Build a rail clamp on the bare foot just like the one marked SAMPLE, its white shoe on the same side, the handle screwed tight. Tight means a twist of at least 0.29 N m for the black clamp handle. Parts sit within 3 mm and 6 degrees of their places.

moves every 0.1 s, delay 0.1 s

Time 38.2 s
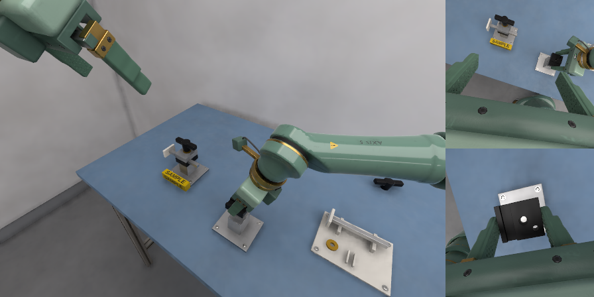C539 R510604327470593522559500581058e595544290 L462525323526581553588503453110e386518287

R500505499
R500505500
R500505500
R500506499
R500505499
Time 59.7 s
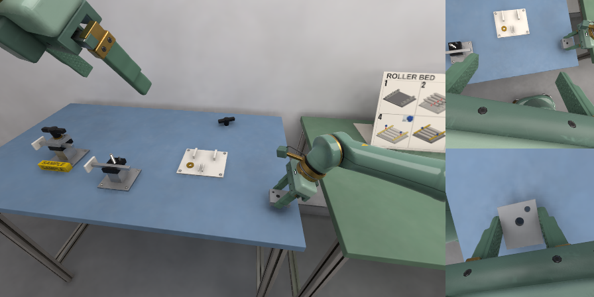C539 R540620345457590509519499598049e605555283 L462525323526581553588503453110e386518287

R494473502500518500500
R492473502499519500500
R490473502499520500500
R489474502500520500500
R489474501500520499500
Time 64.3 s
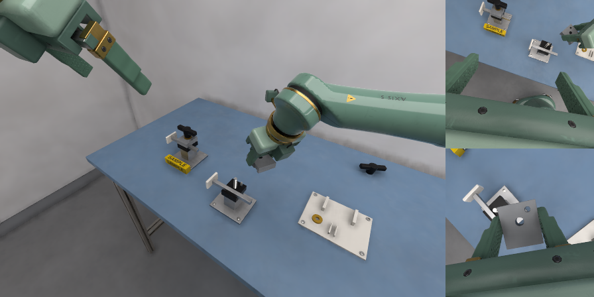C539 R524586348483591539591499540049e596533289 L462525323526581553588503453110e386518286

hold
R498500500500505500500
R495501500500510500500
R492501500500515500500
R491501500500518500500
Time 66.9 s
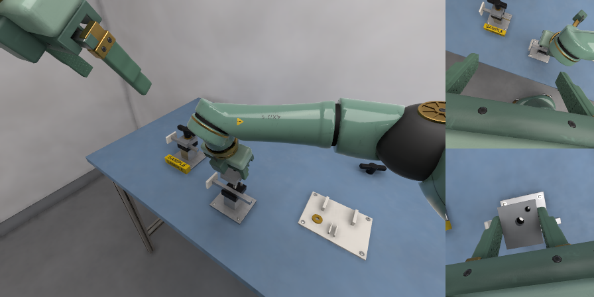C539 R509597348525591533581499441049e560536298 L462525323526581553588503453110e386518287

R501505499
R501505499
R501505499
R500505500
R500505500
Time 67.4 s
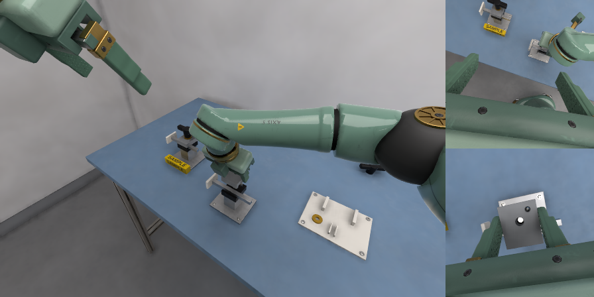C539 R510600348525591533581500441049e561538298 L462525323526581553588503453110e386518287

R500505499
R500505499
R500505499
R500506499
R500506499
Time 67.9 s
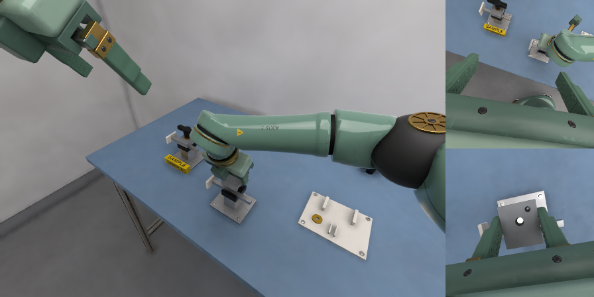C539 R510603348525591533581499441049e560540298 L462525323526581553588503453110e386518287

R500505500501500501500
R500505500501500502500
R500505499501500503500
R500505499501500502500
R500505500502500502500
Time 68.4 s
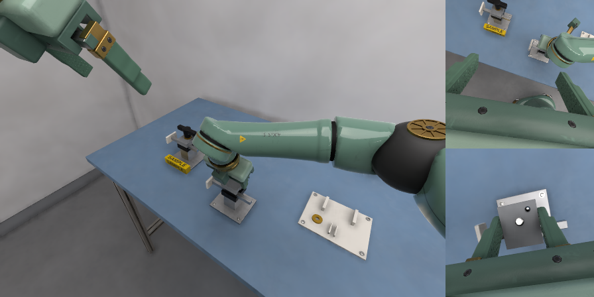C539 R510606348522591535581503441049e562542298 L462525323526581553588503453110e386518287

R500505499
R501505499
R501505499499500499500
R500505500497500497500
R500505499497501496500
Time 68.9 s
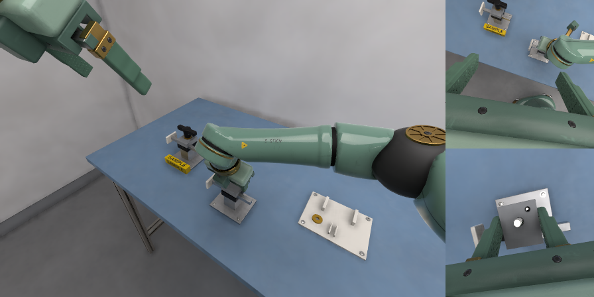C539 R510609348523591534581502441049e561544298 L462525323526581553588503453110e386518287

R500505499
R500506499
R500500500
hold
hold
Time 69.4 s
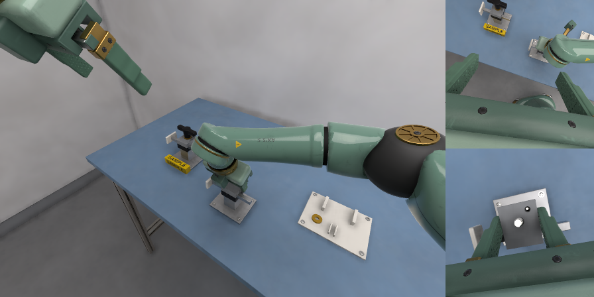C539 R510609348525591533580500440049e560544298 L462526323526581553588503453110e386518287

hold
hold
hold
R500500499500500500522
hold
hold
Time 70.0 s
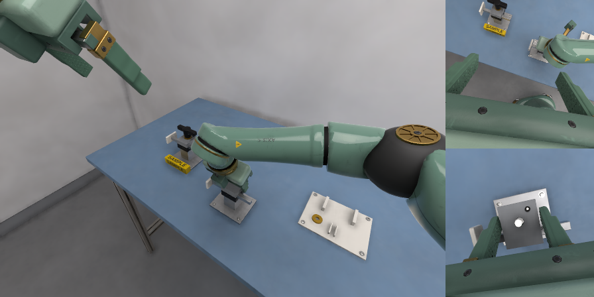C539 R510610348525591533580500440071e560544298 L462525323526581553588503453110e386518287

hold
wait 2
R500489500
R502479499500499500500
R511472497500496500500
R522472494499493500500
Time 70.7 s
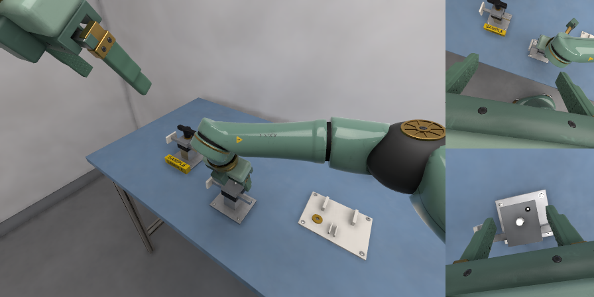C539 R510604347525591534581500441071e563539298 L462525323526581553588503453110e386518287

R535477492499489500500
R543485490499486500500
R547492488499484501500
R548497487500484501500
R548501487500484500500
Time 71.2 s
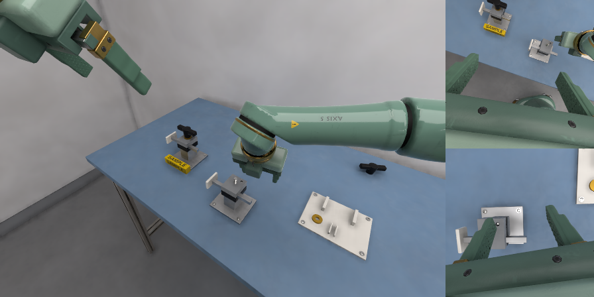C539 R530596343516591538592500461071e590533292 L462525323526581553588503453110e386518287

R547504487499484500500
R547508487499484500500
R546511488499485500500
R544516488499485500500
R541521488499485500500
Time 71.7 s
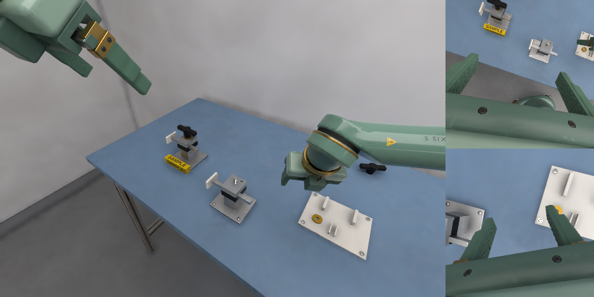C539 R555599337504592540599500489071e615537275 L462525323526581553588503453110e386518287

R532525491499488500500
R522528494500491500500
R511525497500495500500
R504520498
R500510499
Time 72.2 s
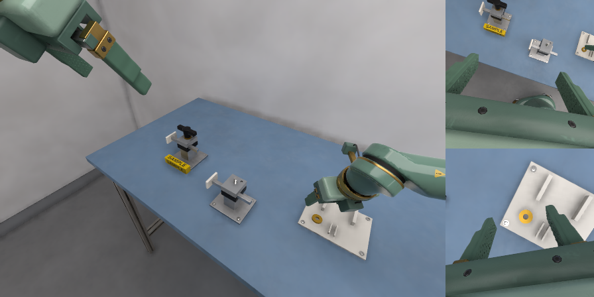C539 R567612334497592539600500507071e623544267 L462525323526581553588503453110e386518287

R499503499
hold
hold
R500500500500500500473
hold
hold
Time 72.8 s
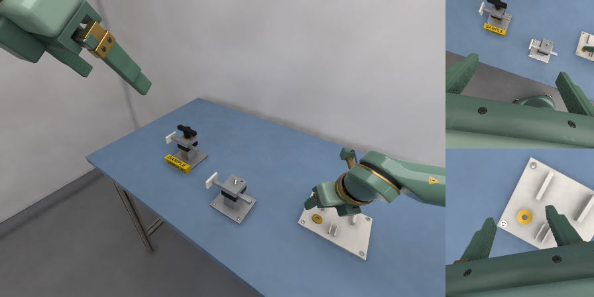C539 R567614334498592539600500506044e623545267 L462525323526581553588503453110e386518287

hold
R500503499
R501512499
R502519499
R502523499
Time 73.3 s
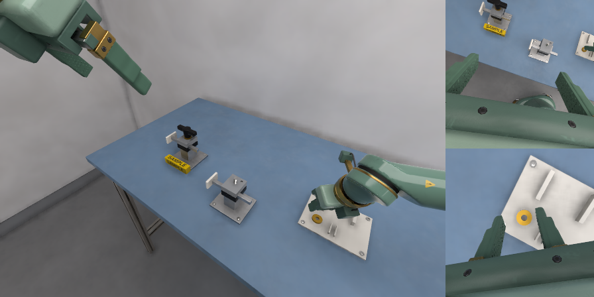C539 R567619333498592539600500506044e622547268 L462525323526581553588503453110e386518287

R502521500
R500518499
R500513500
R500508500
R500505499
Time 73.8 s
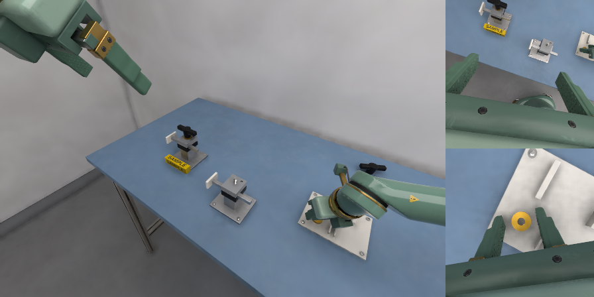C539 R568628334498592539600500506044e621552268 L462525323526581553588503453110e386518287

hold
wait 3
R500499499
Re500496501
hold
hold
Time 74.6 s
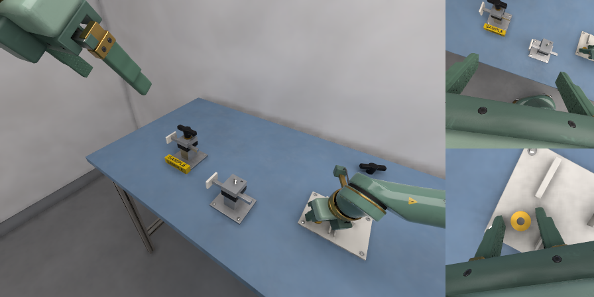C539 R568628333498592539600500506044e621551268 L462525323526581553588503453110e386518287

hold
R500500499500500500460
R500500499500500500460
R500500500500500500473
hold
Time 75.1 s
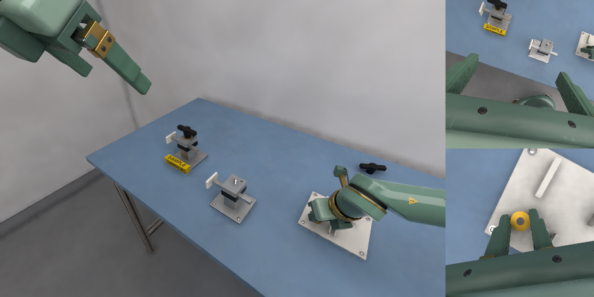C539 R568628333498592539600500506027e621551268 L462525323526581553588503453110e386518287

hold
hold
R500490499
R499479499
R495465498500497500500
R491457496500494500500
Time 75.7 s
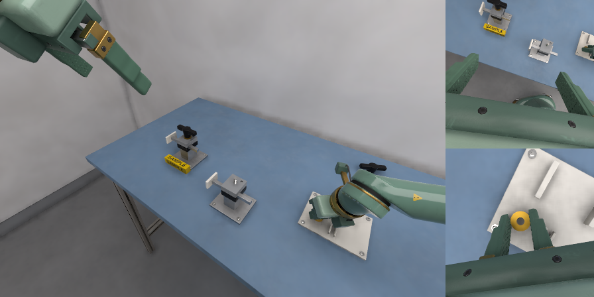C539 R567622333497592539600500507027e622547267 L462525323526581553588503453110e386518287

R484451493500492500500
R478449490500491500500
R473450488499491500500e496473504
R471452487499491500500e493471506
R472459487500492500500
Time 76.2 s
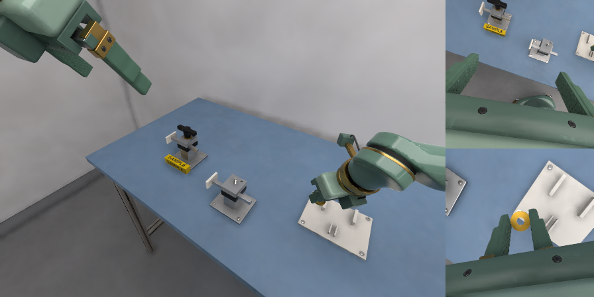C539 R557597328492592538598500521027e622534268 L462525323526581553588503453110e386518287

R475468488500493500500
R485481493
hold
R499499500
hold
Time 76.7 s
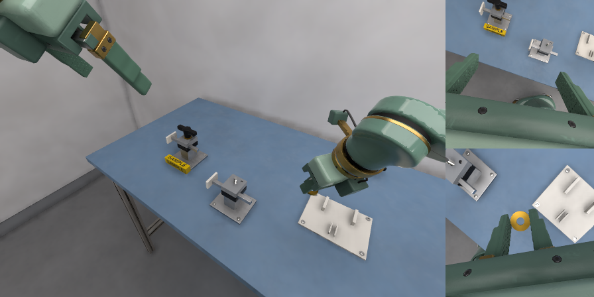C539 R549586325489592538596500529027e619529270 L462525323526581553588503453110e386518287

R500500499500499500500
B503500503
B507499508
R500500501 B512499515
B516498520
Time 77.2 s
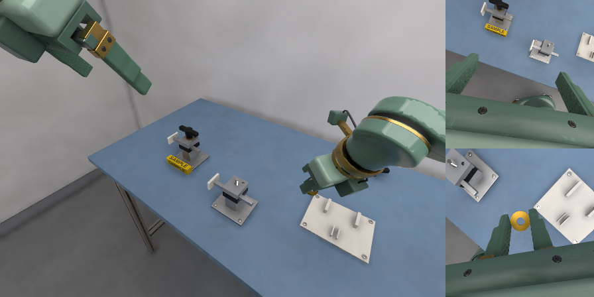C539 R549586325488592538596500530027e619529270 L462525323526581553588503453110e386518287

B520498525
B523498528
B525498531
B526497532
B526497532
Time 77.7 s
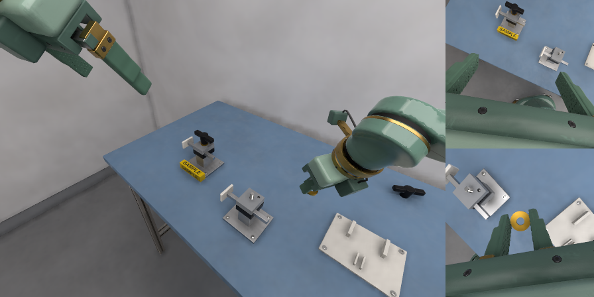C539 R549586324489592537596500530027e619529270 L462525323526581553588503453110e386518286

R500499499 B525497532
B523498529
B521498525
B517498520
B512499515
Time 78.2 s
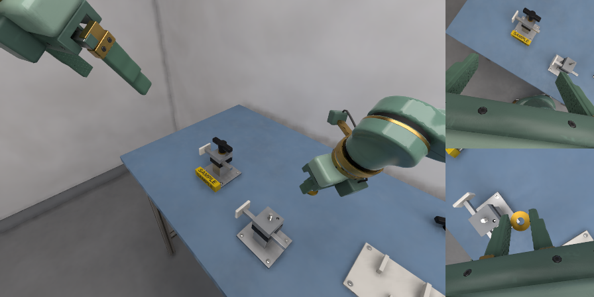C539 R549586324489592537596500530027e619529269 L462525323526581552588503453110e386518286

B507500509
hold
hold
hold
hold
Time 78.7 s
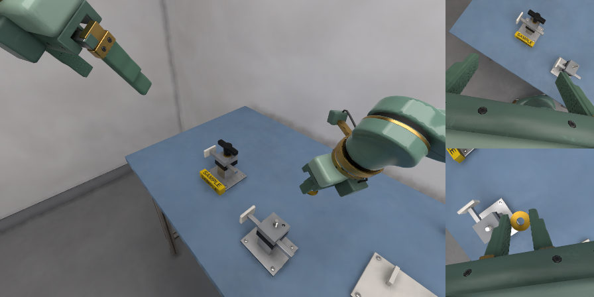C539 R549586325489592537596500530027e619529270 L462525323526581553588503453110e386518287

hold
hold
hold
R489501494500496500500
R477504488500492500500
R467507484500490500500
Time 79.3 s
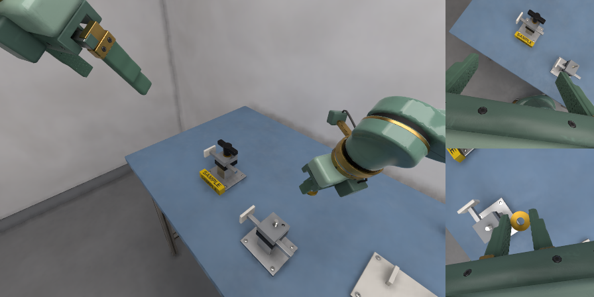C539 R546586323487592537594500533027e617529272 L462525323526581553588503453110e386518287

R464509483500489500500
R468513484500489501500
R476516487500490501500
R488518493500494501500
R496516497
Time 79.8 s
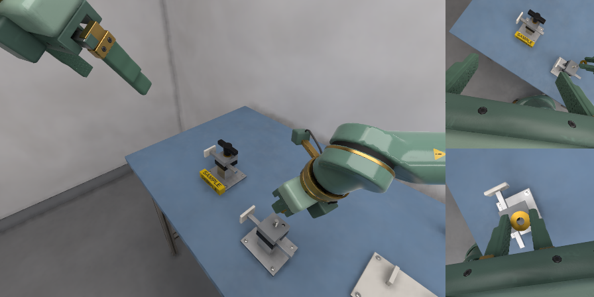C539 R531593316481592534587500550027e611533279 L462525323526581553588503453110e386518287

R500510499
R500503500
hold
hold
R500500499
R500502499
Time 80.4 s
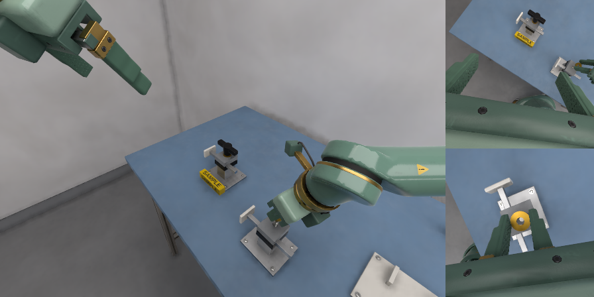C539 R530597316480592534586500550027e611535279 L462525323526581553588503453110e386518287

R500504499
R500505499
R500505499
R500505500
R500506500
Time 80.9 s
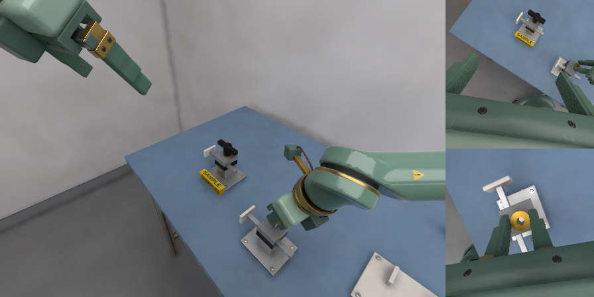C539 R530600316480592534586500550027e611537279 L462525323526581553588503453110e386518287

R500506499
R500506499
R500505499
R500505500
R500505499
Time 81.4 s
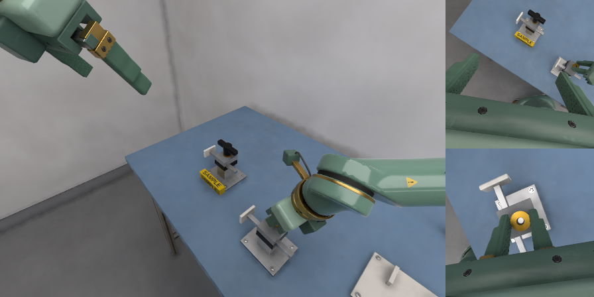C539 R530603316480592534586500550027e611539280 L462525323526581553588503453110e386518287

R500505499
R500506499
R500506499
R500505499
R500505499
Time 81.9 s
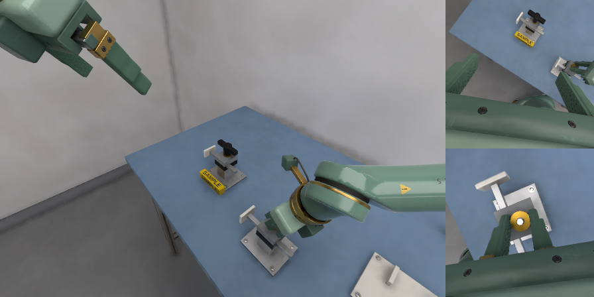C539 R530606316480592534586500550027e611541280 L462525323526581553588503453110e386518287

R500504499
R500500500500500500500
hold
hold
hold
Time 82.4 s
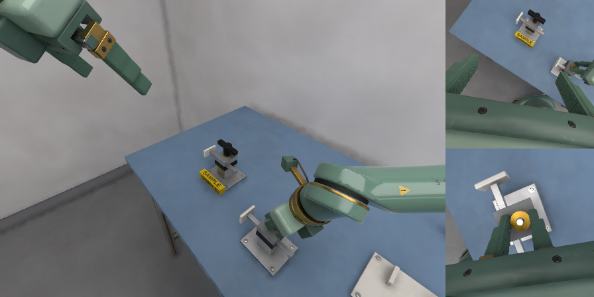C539 R530606316480592534586500550027e611541280 L462525323526581553588503453110e386518287

hold
hold
R500500499500500500537
hold
R501500500
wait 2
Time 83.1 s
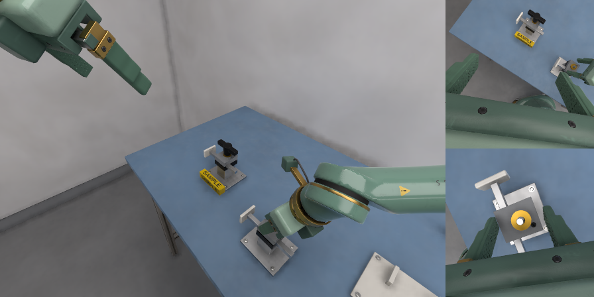C539 R531606316480592534586500550064e611541280 L462525323526581553588503453110e386518287

hold
R500490500500500500540
R503480500499501500540
R517476500499502499527
R533479501498504498500
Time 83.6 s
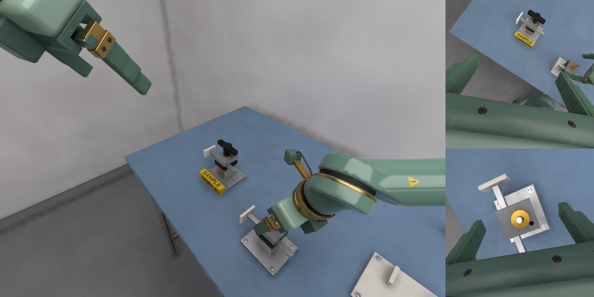C539 R533600316481592534587500549109e613537278 L462525323526581553588503453110e386518287

R547484501497508498500
R554490502496511498500
R556494502495511498500
R557497502495511498500
R558498502495511498500e519496467
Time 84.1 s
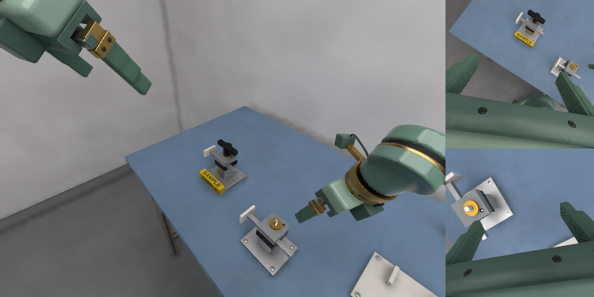C539 R560594317489595530594500534108e627535260 L462525323526581553588503453110e386518287

R558500502495512498500e516499470
R557500502495512498500e513501473
R558502502495512498500e511503475
R558501502495511498500
R558503501495511498500
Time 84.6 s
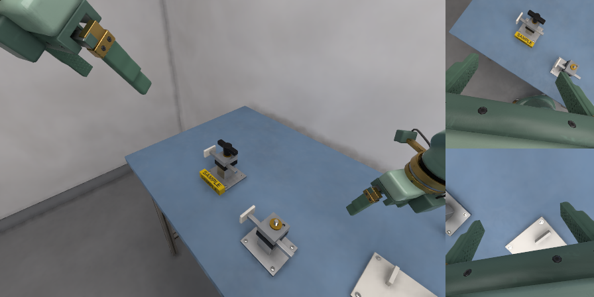C539 R591595318496597523599501513108e634535246 L462526323526581553588503453110e386518287

R557503501495512499500
R557504502494512499500
R556505502494511499500
R557505501495512499500
R556506501495512499500
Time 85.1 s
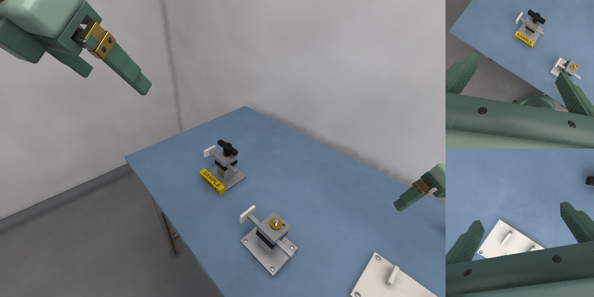C539 R620597319500599514600501493108e636537240 L462526323526581553588503453110e386518287

R556507501495511499500
R556508502495511500500
R555509502495512500500e495499516
R555512502495512500500e492499522
R553514502496511500500
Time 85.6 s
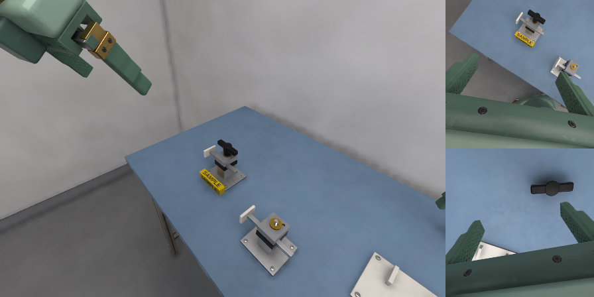C539 R649602320500600504596501472108e634537247 L462526323526581553588503453110e386518287

R545519501496509500500
R535522501497506499500
R520522501499503499500
R508518501
R501511500
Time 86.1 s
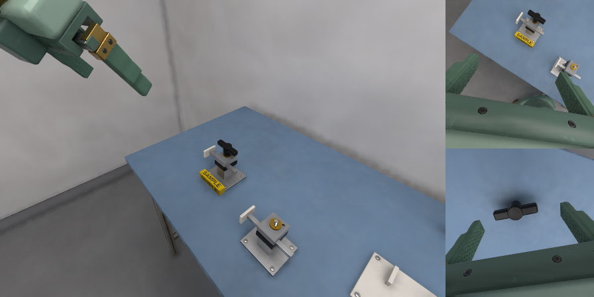C539 R664612320499600500593501463108e629544258 L462526323526581553588503453110e386518287

hold
hold
hold
hold
R494508497
R489516494500501499500
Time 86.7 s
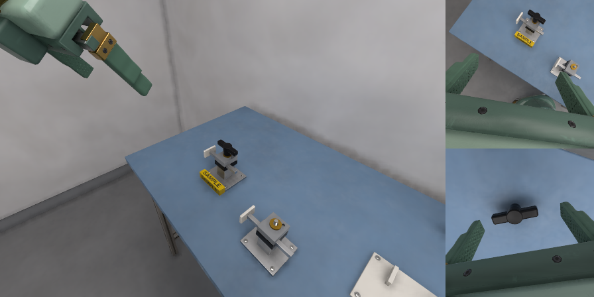C539 R663614320500600500593500463108e629544257 L462526323526581553588503453110e386518287

R489521493
R491522494
R494520496
R498516498
R499511499
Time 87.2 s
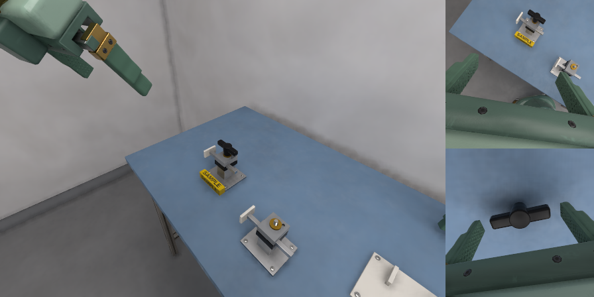C539 R659625318501600500593499462108e630548254 L462526323526581553588503453110e386518287

R500507500500500500500
hold
hold
hold
hold
R500499500500500500460
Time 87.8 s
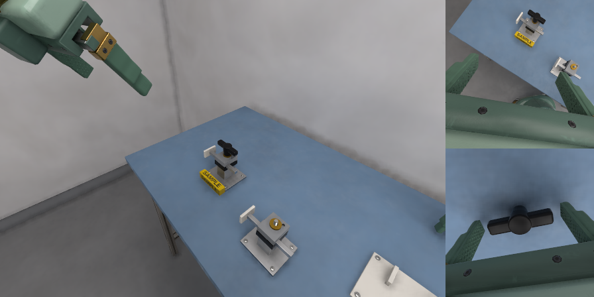C539 R659627318501600500593499462108e630549255 L462526323526581553588503453110e386518287

R500500500500500500460
R500500500500500500460
R500500499500500500490
R500500499500500500490
R500500499500500500490
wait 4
R500490500
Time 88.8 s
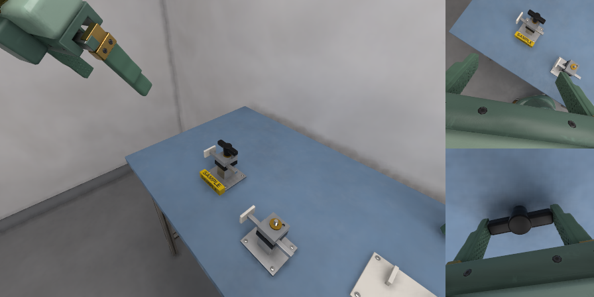C539 R659627318501600500593499462083e630549255 L462526323526581553588503453110e386518287

R498480500
R487469500500501500500
R475465499500503500500
R463465499500504500500
R454470499499505501500
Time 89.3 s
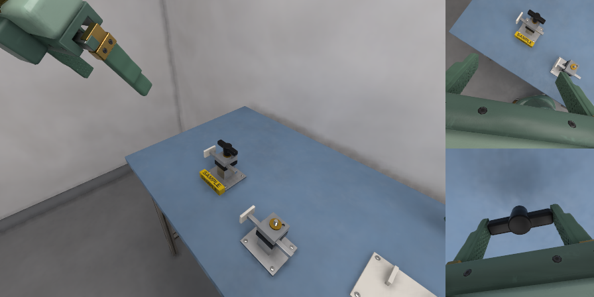C539 R650612318501600501591499459083e633541248 L462526323526581553588503453110e386518287

R449475499499506501500
R446478499500506501500
R446480499500506501500
R445481498499506501500
R444483499499506501500e497491507
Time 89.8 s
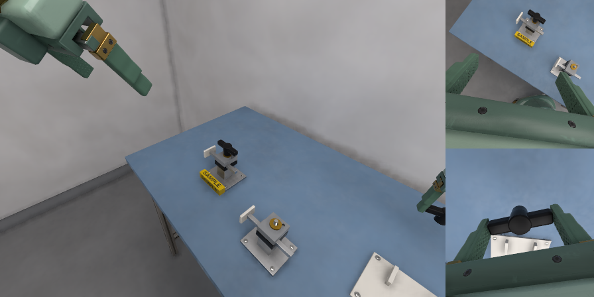C539 R623601317501600500586499449083e634537245 L462526323526581553588503453110e386518287

R444485499500506501500e495491512
R443485499500506501500
R444486499500506501500
R444487498499506501500
R443488498499506501500
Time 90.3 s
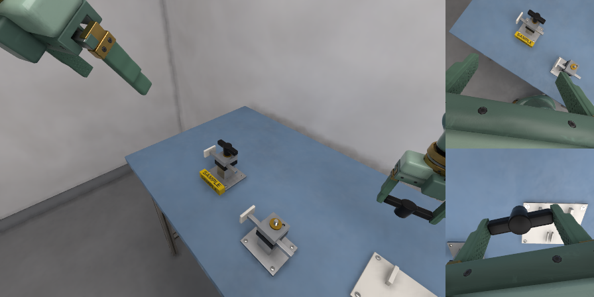C539 R595593316501600500580500440083e631533253 L462525323526581553588503453110e386518287

R443489499500506500500
R444490499500506500500
R444490499500506501500
R444491498500506501500e476494531
R443493498500505501500e472493532
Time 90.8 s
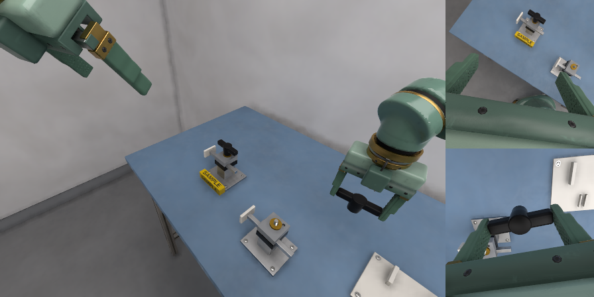C539 R565588316501600500573499431083e620530269 L462525323526581553588503453110e386518287

R443494499500505501500e469496532
R443495499500506501500
R444499498500506500500
R451506499500505500500
R460512500500503501500
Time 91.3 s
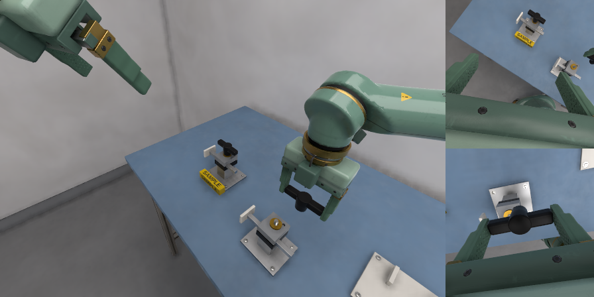C539 R537588315501600500566499425083e602530285 L462525323526581553588503453110e386518287

R478516499
R493516499
R500511499
hold
hold
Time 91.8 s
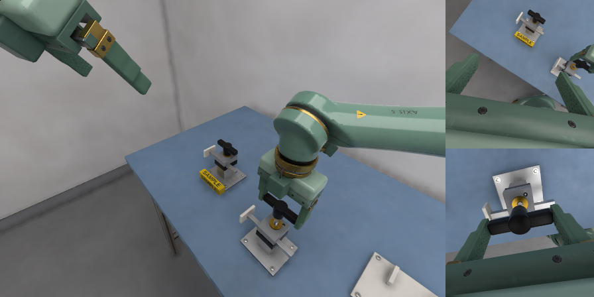C539 R531594315500600500565500424083e598534288 L462525323526581553588503453110e386518287

R500499500500501500500
hold
hold
R500500499
R500502499
R500504499
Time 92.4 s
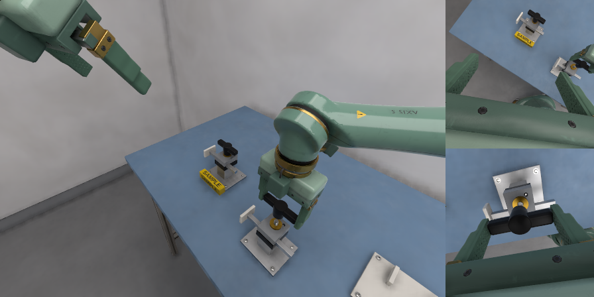C539 R531594315500600500564500423083e599534288 L462525323526581553588503453110e386518287

R500505498
R500505498
R500505499
R500505499
R500506499
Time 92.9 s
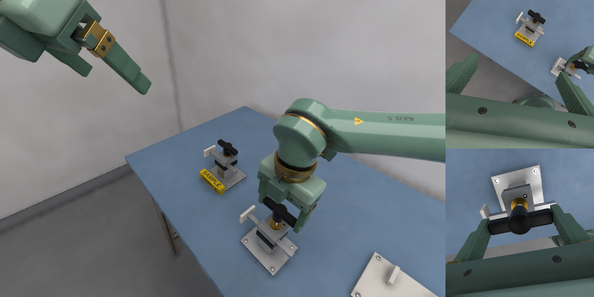C539 R531597314500600500564500423083e599536288 L462525323526581553588503453110e386518287

R500506500
R500505500
R500505499
R500505499
R500506499
